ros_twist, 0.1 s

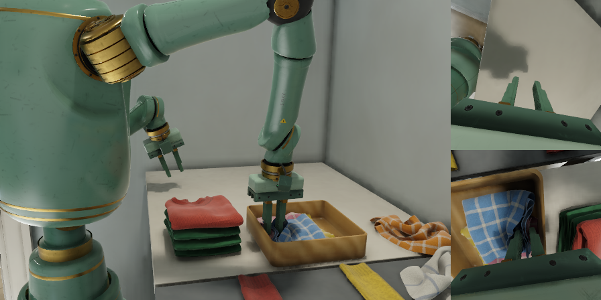R 350 -367 843, -1 3 -100, -94 33 2, 17. L 360 92 862, 35 -2 -94, 89 -30 34, 30. Base. Camera -233 -977 1222, 58 78 -24, 81 -59 1

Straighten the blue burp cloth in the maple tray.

right_twist: {linear: {x: 0.003, y: 0.001, z: 0.049}, angular: {x: 0.03, y: 0.08, z: 0.00}}
right_gripper: {position: 0.017}
left_twist: {linear: {x: 0.000, y: 0.000, z: 0.000}, angular: {x: 0.00, y: 0.00, z: 0.00}}
left_gripper: {position: 0.030}
cmd_vel: {linear: {x: 0.000, y: 0.000}, angular: {z: 0.00}}
